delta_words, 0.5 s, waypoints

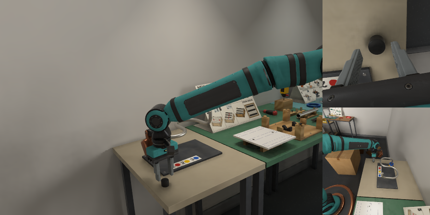R -27 455 769, 0 100 0, -83 0 -56, 48. Camera 501, -2 25 97, 100 9 0

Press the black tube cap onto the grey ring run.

R down 30 away 1 tipaway 0
